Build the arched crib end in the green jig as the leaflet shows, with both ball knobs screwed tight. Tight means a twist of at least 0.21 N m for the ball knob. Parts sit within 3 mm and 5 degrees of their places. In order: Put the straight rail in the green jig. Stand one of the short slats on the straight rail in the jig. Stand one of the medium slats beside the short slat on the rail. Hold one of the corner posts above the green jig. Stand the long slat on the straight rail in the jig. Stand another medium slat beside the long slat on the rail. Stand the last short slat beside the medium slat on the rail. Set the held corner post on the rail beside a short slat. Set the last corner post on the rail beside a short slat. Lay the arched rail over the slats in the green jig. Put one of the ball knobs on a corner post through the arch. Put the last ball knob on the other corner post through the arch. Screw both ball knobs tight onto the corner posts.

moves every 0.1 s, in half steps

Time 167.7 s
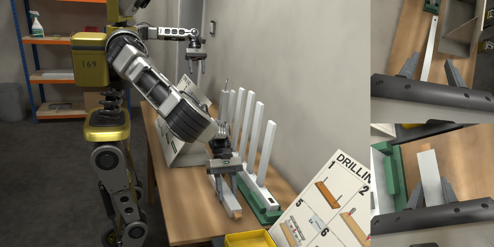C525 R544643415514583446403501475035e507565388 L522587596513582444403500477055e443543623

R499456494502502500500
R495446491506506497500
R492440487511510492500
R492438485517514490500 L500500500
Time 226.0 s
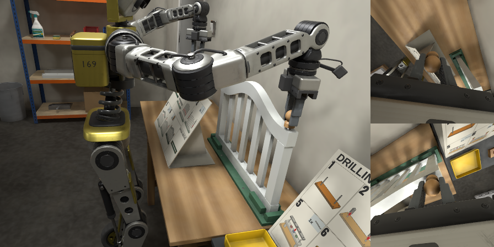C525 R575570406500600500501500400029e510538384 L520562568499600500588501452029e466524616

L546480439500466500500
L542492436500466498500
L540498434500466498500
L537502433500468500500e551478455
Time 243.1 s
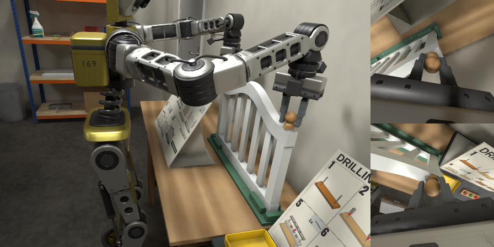C525 R575571406500600499578500437030e511541385 L549572517500600500545500589030e506531574

R500502500500500500511 L502500500500500500511
hold
hold
R500500500502492500500 L500500500500492500500
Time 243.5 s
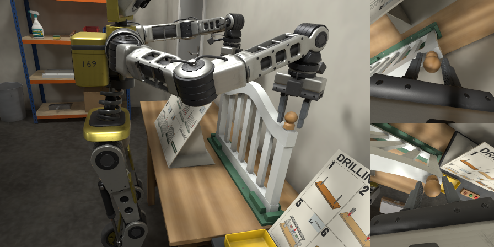C525 R575572406500600499578500437041e511541385 L549572517500600500545500589041e507531574

R502500500502454500500 L500500500500454500500
R502500500500412500500 L500500500500412500500
R500498500500392500500 L500500500500392500500
R498498500500388500500 L500500500500388500500
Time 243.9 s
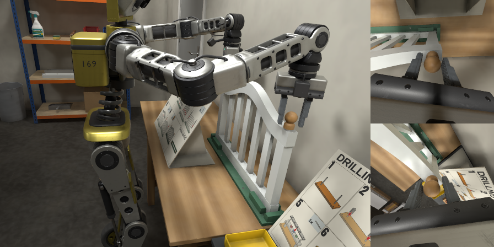C525 R575571406500600500599500486041e511541385 L549572517500600500494500600041e506530573

R500500498500386500500 L500500500500386500500e498488500
R500500500500386500500e497492496 L500498500500386500500
R500500500500388500500 L500498500500388500500
R500498500500388500500 L500500500500388500500
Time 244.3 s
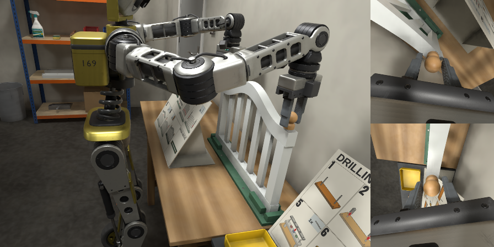C525 R575571406500600500583500555041e510539384 L549571517500600500429500570041e506528574

R500502500500388500500 L500502500500388500500
R502500500500386500500 L500500500500388500500
R500500500500386500500 L500498500500386500500
R500500500500388500500 L500498500500386498500
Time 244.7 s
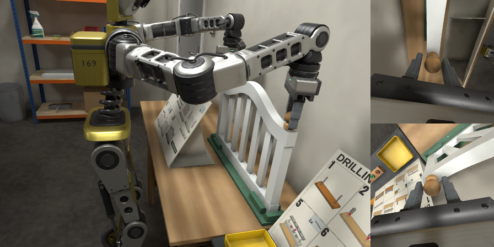C525 R575571406500600500505500600041e510539385 L549571517500600500401500484041e506527574

R500500500500388500500 L500500500500388498500
R502500500500388500500 L498502500500388500500
R500500500500388500500 L500502500500388500500
R500500500500386500500 L500500500500388500500
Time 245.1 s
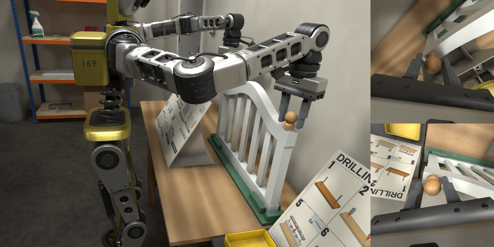C525 R575571406500600500430500571041e510539385 L549572517500600501445501417041e506526574

R500500500500386500500 L500500498500386500500
R500500500500388500500 L500500500500386500500
R500500500500388500500 L500500500500388500500
R500500500500388500500 L500500500500388500500
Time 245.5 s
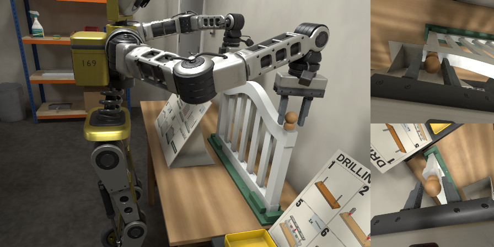C525 R575571406500600500400500496041e510539384 L549572517500600500524500403041e505524574

R498500500500388500500 L500500500500388500500
R498500500500386500500 L500498500500388500500
R500500498500386502500 L500498500500386500500
R502500498500388502500e500492500 L500500500500386500500e498496500
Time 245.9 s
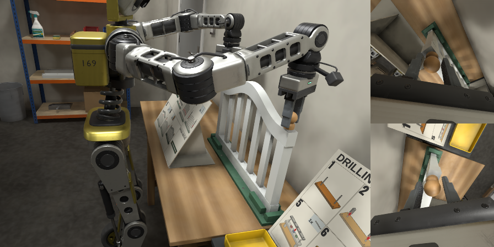C525 R575571406500600500436500423041e510539384 L549571517500600500588500453041e505522574

R502500500500388500500 L498500500500388500500e494482501
R500498500500394500500 L498500502500396500500
R498500500500434500500 L500500500500434500500
R500500500500476500500 L500502500500474500500
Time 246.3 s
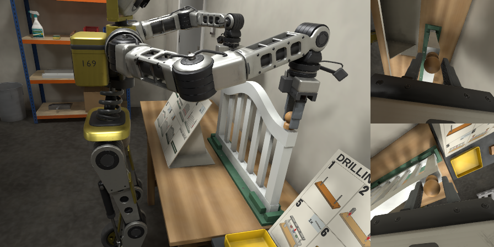C525 R575571406500600500499500400041e510538384 L549572517500600500598500520041e504519573

hold
R500500500500500500494 L500498500500500500494
hold
R500500500500500500494 L500500500500502500494
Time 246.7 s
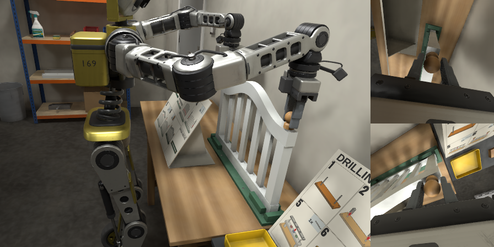C525 R575571406500600500501500400035e510538384 L549571517500600500597500522035e504519573

hold
R500500500500500500494 L500500500500500500494
hold
R500500500500508500494 L500500500500508500500
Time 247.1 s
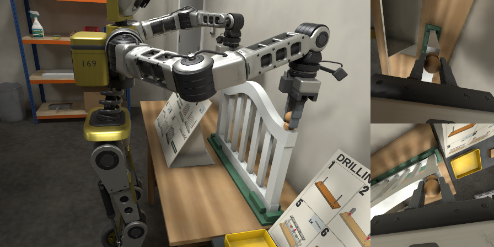C525 R575571406500600500501500400030e510538384 L549572517500600500598500522030e504519574

R500500500500546500500 L500500500500546500500
R500500500500588500500 L500500500500588500494
R500500500500608500500 L500500498500608500500
R500500500500612500500 L500500498500612500500
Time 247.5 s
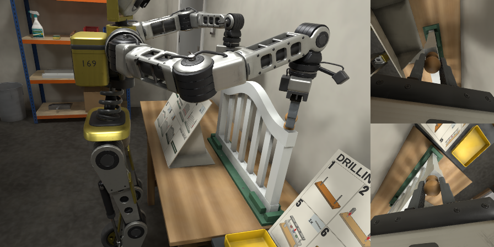C525 R575571406500600500450500413030e510538384 L549572517500600500595500469030e505521574

R500500500500614500500 L500500498500612500500
R500500500500614500500 L502500500500614500500
R500500500500612500500 L500500500500614500500
R500500500500612500500 L500500500500612500500
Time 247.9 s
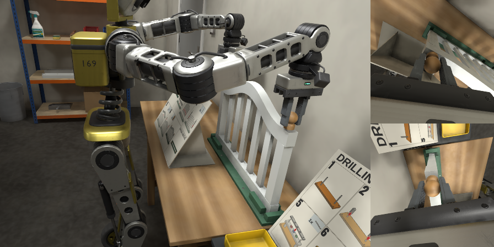C525 R575571406500600500405500468030e510539384 L549572517500600500551500414030e505523574

R500500500500612500500 L500500500500612500500
R500500500498614500500 L500500500500612500500
R500500500498614500500e500496500 L500500500500614500500e500504500
R500500500500612498500 L500500500500614500500
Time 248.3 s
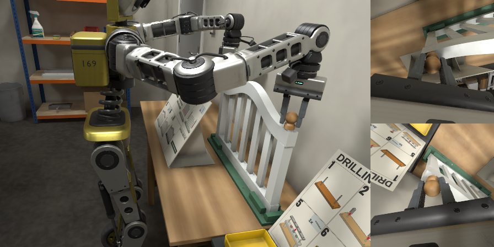C525 R575571406500600499418500557030e510539385 L549572517500600500461500408030e505525574

R500500500500612498500 L500500500500612500500
R500500500500614500500 L500500500500612500500
R500500500500614500500 L500500502500614500500
R500500500500612500500 L500500502500614500500
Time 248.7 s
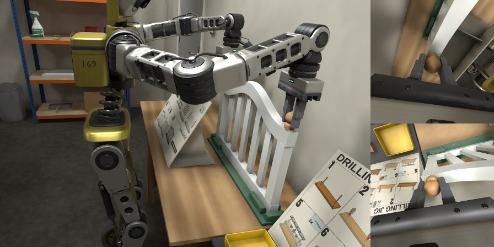C525 R575572406500600500487500599030e510539384 L549572517500600500406500467030e506527574

R500500500500612500500 L500500502500612500500
R500500500500614500500 L500500500500612500500
R500500498500614500500 L500500500500612500500
R500500498500612500500 L500500500500614500500
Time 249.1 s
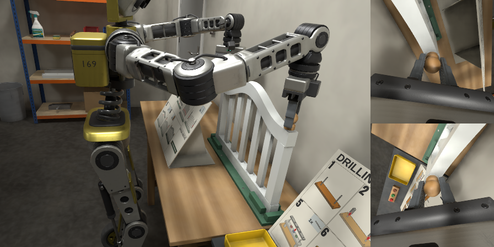C525 R575572406500600500565500576030e510540385 L549572517500600500412500547029e506528574

R500500500500612500500e497496496 L500500500500614500500
R500500500500614500500 L500500500500612500500
R500500500500614500500 L500500500500612500500
R502500500500612500500 L500500500500614500500
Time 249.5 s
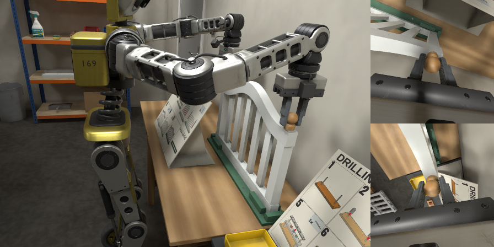C525 R575572406500600500600500504030e510540384 L549572517500600500475500597029e506530574

R502500500498612500500 L500500500500614500500
R500502502498606500500 L500500500500606500500
R500502502500568498500 L500500500500566500500
L500500500500524500500
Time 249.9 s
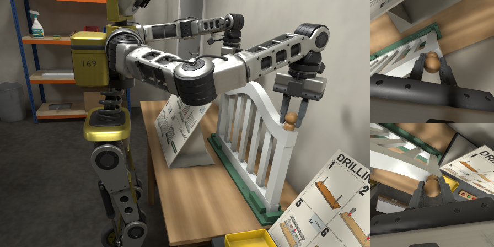C525 R575572406500600499579500439030e510540385 L549572517500600500543500590029e506530574

hold
R500500498500500500500
R500500498500500500515 L500500500500500500515
R500500500500500500512 L500500500500500500511
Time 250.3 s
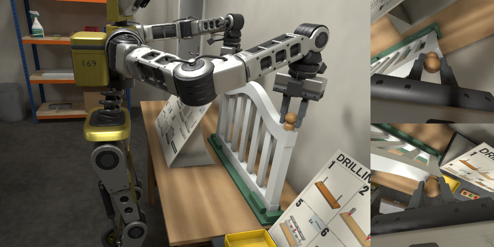C525 R575572406500600500578500438041e510541385 L549572517500600500545500589044e506530574

hold
hold
R500500500500492500500 L500500500500492500500
R500500500500454500500 L500500500500454500500
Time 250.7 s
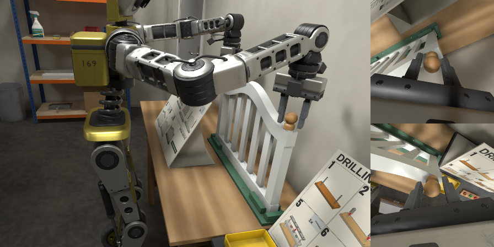C525 R575572406500600500578500438042e510541385 L549572517500600500544500590040e506530574

R500500500500412500500 L500502500500412500500
R500500500500392500500 L500502500500392500500
R500500500500388500500 L500500500500388500500
R500500500500388500500 L502498500500388500500
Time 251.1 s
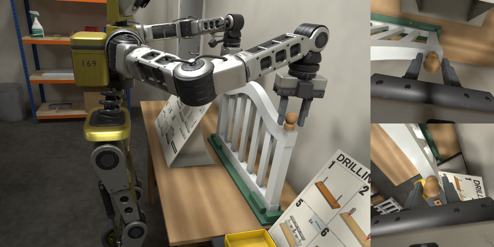C525 R575572406500600500600500507042e510540385 L549572517500600500473500596040e506530574

R500500498500388500500 L502498500500388500500
R500500498500386500500 L500500500500388500500
R500500500500386500500 L498500500500386500500
R500500500498388500500 L500500500500386500500
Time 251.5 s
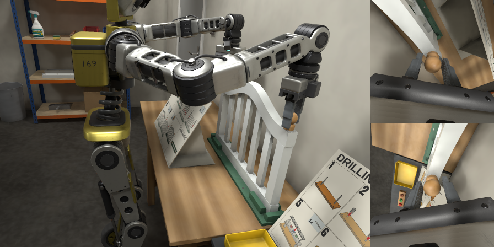C525 R575572406500600500562500578042e510540384 L549572517500600500411500545040e506529574

R500500500498388500500e500492498 L500500500500388500500
R500500500500388500500 L500500500500388500500
R500498500500388500500 L500500500500388498500
R500500500500386500500 L500500500500388498500
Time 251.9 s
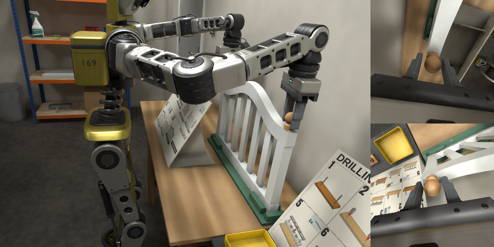C525 R575572406500600500495500600042e510539384 L549572517500600500403500474040e506528574

R500500500500386500500 L500500498500386500500
R500500500500388502500 L500500498500386500500
R500500498500388502500 L500500498500388500500e496486499
R500498500500388500500e500498498 L500500500500388500500
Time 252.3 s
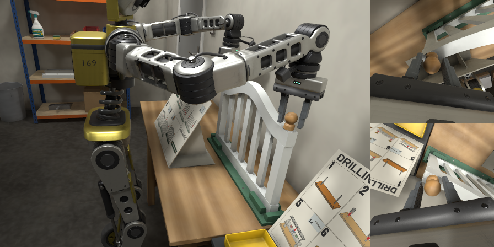C525 R575572406500600500417500555042e510540384 L549572517500600500463501407040e506526574

R500498500500388500500 L500498502500388500500
R500498500500386500500 L500498500500388500500
R500502500500386500500 L500502500500386500500
R502500500500388500500 L500500500500386500500
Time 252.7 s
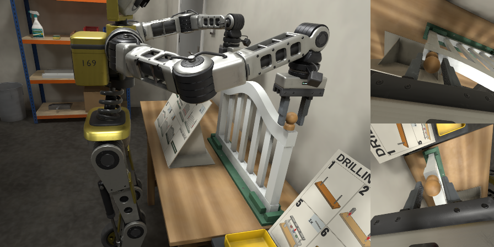C525 R575571406500600500403500475042e510539384 L549572517500600500544500410040e505523574

R500500500500388500500 L500500500500388500500
R500500500500388500500 L500500500500388500500
R500502500500388500500 L500500500500388500500
R500502500500388502500 L500500500500388500500
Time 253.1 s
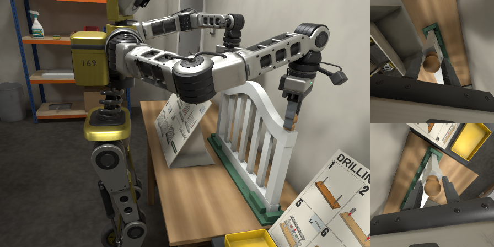C525 R575572406500600500452500412042e510539384 L549572517500600500596500472040e505521573

R500500500500394502500 L500500500500394500500
R500500500500432500500 L500500500500432500500
hold
hold
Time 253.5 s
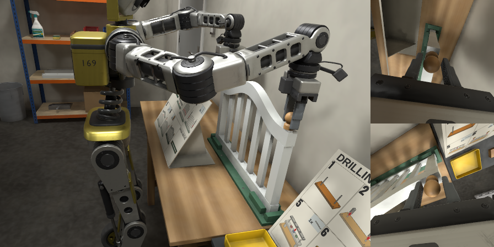C525 R575572406500600500501500400042e510539384 L549572517500600500598500522040e504520573

R500500500500500500494 L500500500500500500494
hold
R500500500500500500494 L500500500500500500494
hold
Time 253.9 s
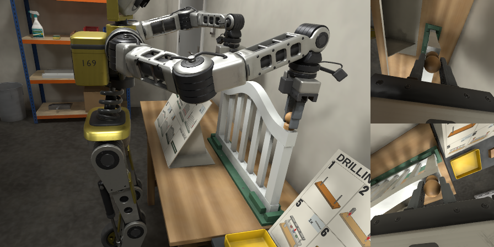C525 R575572406500600500501500400032e510539384 L549572517500600500597500522030e504520573

R500500500500500500494 L500500500500500500494
hold
R500500500500508500500 L500500500500508500494
R500500500500546500500 L500500500500546500500
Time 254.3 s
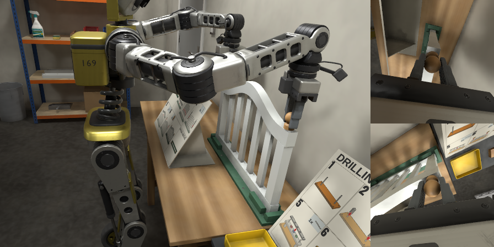C525 R575572406500600500499500400030e510539384 L549572517500600500598500520029e504520573

R500498500500588500494e498494498 L500500500500588500500e500504500
R500498500500608500500 L500500500500610500500
R500500500500612500500 L500500500500612500500
R500500500500614500500 L500500500500612500500
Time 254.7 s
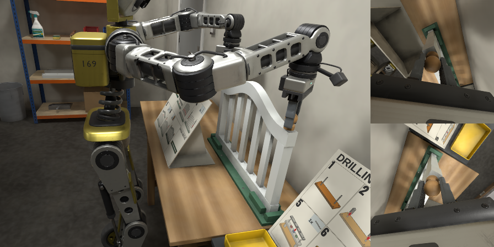C525 R575572406500600500434500425030e510538384 L549572517500600500587500450029e505521573

R500500500500614498500 L500500500500614500500
R500500500500612498500 L500500500500614500500
R500500500500612500500 L500500500500612500500
R500500500500614500500 L500500500500612500500
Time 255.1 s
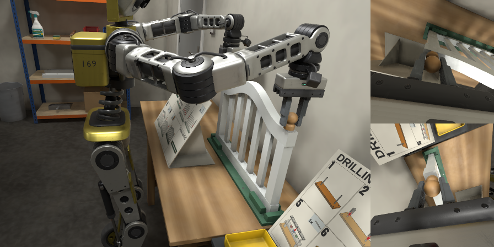C525 R575572406500600500400500499030e510539384 L549572517500600500522500402029e505524574

R500500500500614498500 L500500500500612500500
R500498500500612498500 L500500500500614500500
R500498500500612498500 L500500500500614500500
R500498500500612500500e500496498 L500500500500612500500
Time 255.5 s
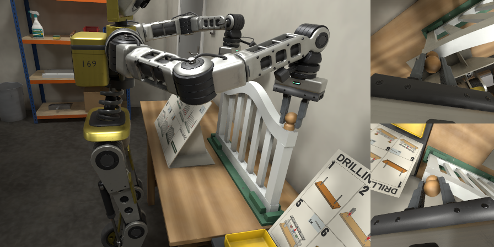C525 R575572406500600500431500573030e510540384 L549572517500600500443500418029e506526574

R500498500500614500500 L500500500500612498500
R500498500500614500500 L500500500500614498500
R500498500500612500500 L500500502500614500500
R500498500500612500500 L500500500500612500500
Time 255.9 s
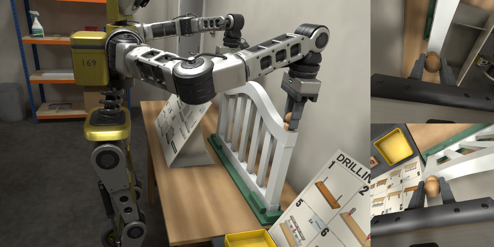C525 R575572406500600500508500600030e510540384 L549572517500600500401500487029e506527574

R500498500500614500500 L498500500500612500500
R500498500500614500500 L498500500500614500500
R500498500498612500500 L500500500500614500500
R500498500498612500500 L500500500500612500500
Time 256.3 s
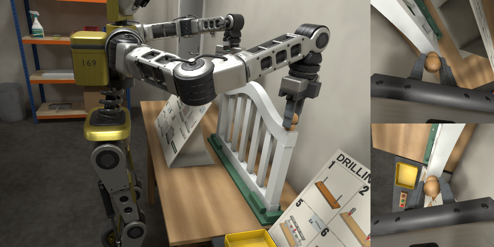C525 R575572406500600500572500569030e510540385 L549572517500600500417500556029e506529574

R498498500500614498500 L500500500500612500500
R500498500500614498500e497496496 L498500500500614500500
R502498500500612500500 L500500500500614500500
R502498500500612500500 L500500500500612500500
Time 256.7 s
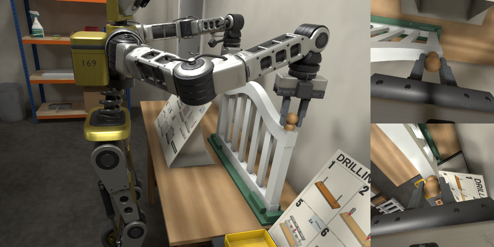C525 R575572406500600500599500483030e510540385 L549572517500600500496500600029e506530574

R500498500500606500500 L500500500500604500500
R498498500500568498500 L500500500500568498500
hold
R500498500500504500500 L500500500500504500500
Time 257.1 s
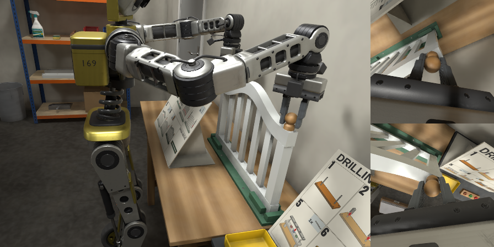C525 R575572406500600500578500438030e510541384 L549572517500600499545500589029e506531574

hold
hold
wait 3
R498498500
hold
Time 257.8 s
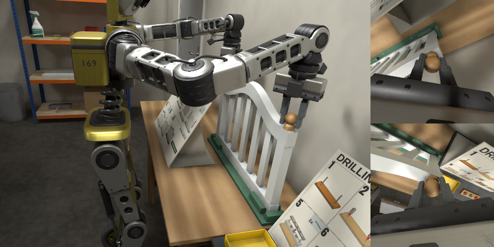C525 R575572406500600500578500437030e510541385 L549572517500600500545500589029e506531574

hold
hold
R500498500500500500515 L500500500500500500515
R500498500500500500511 L500500500500500500512
R500498500
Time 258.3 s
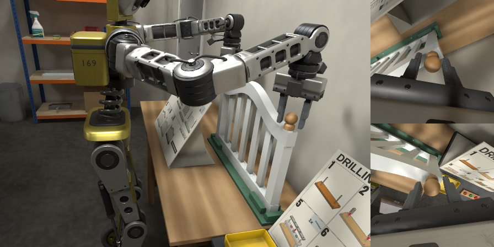C525 R575572406500600500578500437045e510540384 L549572517500600500545500589044e506531574

hold
R500500500500476500500 L498500500500476500500
R500500500500430500500 L498500500500432500500
R500500500500398500500 L500500502500398500500
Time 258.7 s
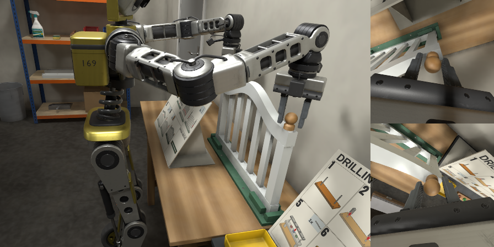C525 R575571406500600500590500457041e510540384 L549572517500600500524500597041e506530574

R500502500500390500500 L500500500500388500500
R500502500500388500500 L500500500500388500500
R500500500500386500500 L500498500500388500500
R500498500500386500500 L500498500500386500500
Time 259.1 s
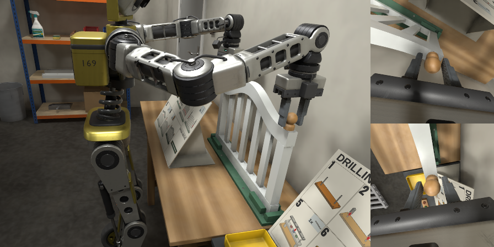C525 R575572406500600500593500537041e510540384 L549572517500600500445500584041e506530574

R498498500500388500500 L500500500500386500500
R498500500500388500500 L500500500500388500500
R500500500500388500500 L500500500500388500500
R502500500500388500500e500492498 L500500500500388500500
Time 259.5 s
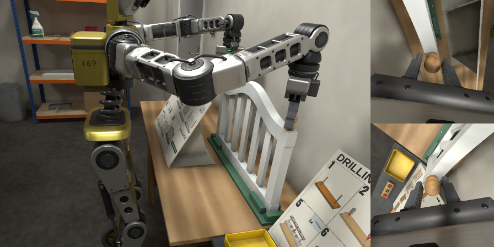C525 R575571406500600500536500593041e510540384 L549572517500600500401500516041e506529574

R500500500500386500500 L500500500500388500500
R500500500500386500500 L500500500500386500500
R500500500500388500500 L500500500500386500500
R500500500500388500500 L500500500500388498500
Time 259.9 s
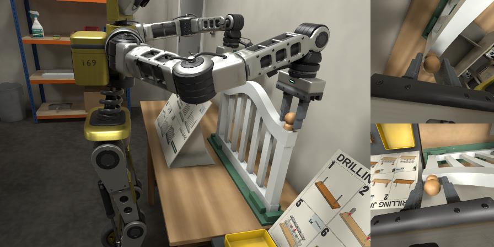C525 R575571406500600500455500589041e510539384 L549572517500600500422500437041e506527574

R500500500500388500500 L500500500500388498500
R500500500500388500500 L500500498500388500500e498486498
R500502500500388500500 L500500498500386500500
R500502500500386500500 L500500500500386500500
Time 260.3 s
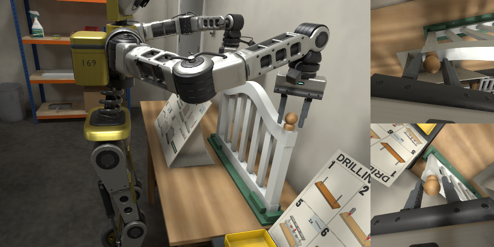C525 R575572406500600500404500527041e510539384 L549572517500600500494500400041e506525574

R500500500500386500500 L500500500500388500500
R500500500500388500500 L500500502500388500500
R500500500500388500500 L500500500500388500500
R500500500500388500500 L500500500500388500500
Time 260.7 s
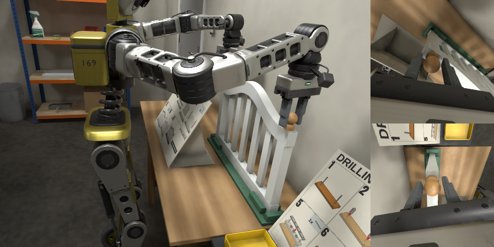C525 R575572406500600500415500447041e510539384 L549572517500600500569500428041e505523574

R500500500500388500500 L500500500500388500500
R500500500500386500500 L500500500500386500500
R500500500500386500500 L500500500500386500500
R500500500500412500500 L500500500500412500500
